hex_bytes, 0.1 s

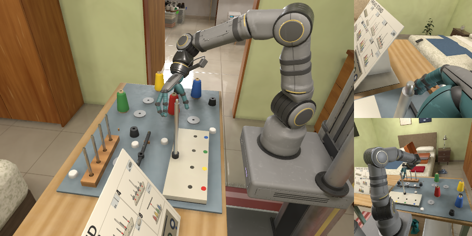R 6 422 623, 24 88 -41, -86 0 -52, 72, tips 13 -3 104, 18 81 107, 3 83 105. Base. Camera 662, 2 59 81, 100 -3 0

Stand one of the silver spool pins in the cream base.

79381E7EF7C67C88785518018297FE8008008008017BE801800800800
